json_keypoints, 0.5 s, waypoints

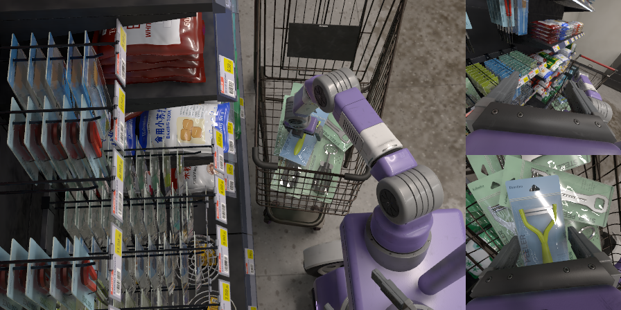R 170 -590 527, -22 -13 -97, -89 43 15, 94. L 233 88 1316, 51 -82 -26, -85 -52 -3, 94. Camera 448 274 2379, -2 -39 -92, -100 5 0
{"right": {"points": [196.5, -574.5, 643.4, 220.2, -614.9, 519.0, 118.9, -565.3, 535.9]}, "left": {"points": [171.7, 186.7, 1346.4, 184.7, 58.5, 1314.1, 281.8, 118.1, 1317.3]}}

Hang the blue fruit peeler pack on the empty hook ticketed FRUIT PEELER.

{"right": {"points": [189.8, -575.6, 629.1, 213.6, -616.2, 504.9, 112.3, -566.7, 521.6]}, "left": {"points": [171.8, 186.8, 1346.3, 184.8, 58.5, 1314.1, 281.8, 118.2, 1317.3]}}
